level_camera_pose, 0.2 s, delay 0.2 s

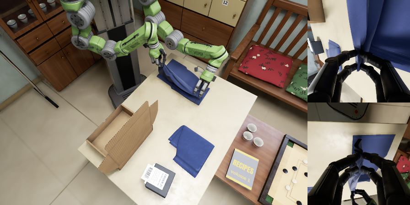R 21 837 793, 23 97 3, 56 -16 82, 1, tips 18 -3 146, 18 15 146, -18 10 146, -18 -7 146. L 254 908 606, -37 78 -50, 47 62 63, 0, tips 18 6 146, 18 -10 146, -18 -8 147, -18 9 146. Base. Camera 995, -2 86 51, 100 2 0
R505709448523597503556484582001t500500500i500500500m500500500r500500500 L564727401463578450547562563000t500500500i500500500m500500500r500500500 B500500500

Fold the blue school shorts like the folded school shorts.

R505709447522598501555487582000t501527483i500462476m500461474r500537473 L563727401464579450547561564000t500473483i500538474m500538473r500463475
